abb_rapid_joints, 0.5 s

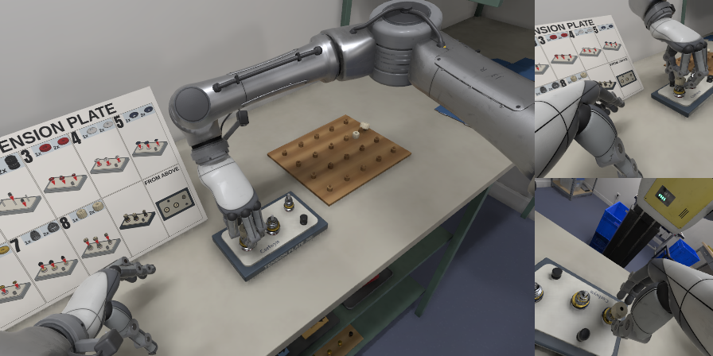R joints 89 41 -82 92 131 -90 -104, 547 -79 80, 0 0 -100, -98 18 0, 34, tips 14 25 134, 26 76 135, 7 76 135, -11 44 71. L joints 62 75 -72 117 -106 26 -134, 532 128 78, -6 -46 -89, -91 40 -15, 104, tips 9 10 133, 25 -112 135, 6 -113 135, -11 -113 131. Torso joints 679. Base. Camera 189 160 601, 56 -47 -68, -67 -74 -4
T_ROB_R: MoveAbsJ [88.9,40.6,-82.2,92.1,131.4,-89.6,-104.4], vmax, fine, tool0;
T_ROB_R: g_MoveTo 34.2;
T_ROB_R: Set_thumb [14.4,25.5,134.0];
T_ROB_R: Set_index [25.8,75.8,135.3];
T_ROB_R: Set_middle [7.2,76.0,135.4];
T_ROB_R: Set_ring [-11.2,43.6,70.8];
T_ROB_L: MoveAbsJ [62.3,74.9,-71.7,117.3,-106.2,26.1,-133.6], vmax, fine, tool0;
T_ROB_L: g_MoveTo 103.7;
T_ROB_L: Set_thumb [8.8,9.9,133.1];
T_ROB_L: Set_index [24.9,-112.5,134.8];
T_ROB_L: Set_middle [6.5,-112.6,135.3];
T_ROB_L: Set_ring [-11.4,-113.3,131.3];
Set_torso [679.5];
Set_base [0.0,0.0,0.0];

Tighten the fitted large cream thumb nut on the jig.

T_ROB_R: MoveAbsJ [88.8,40.8,-82.3,92.4,131.3,-89.5,-104.4], vmax, fine, tool0;
T_ROB_R: g_MoveTo 31.1;
T_ROB_R: Set_thumb [14.9,28.0,134.0];
T_ROB_R: Set_index [25.8,72.8,135.3];
T_ROB_R: Set_middle [7.2,72.5,135.4];
T_ROB_R: Set_ring [-11.2,43.5,70.8];
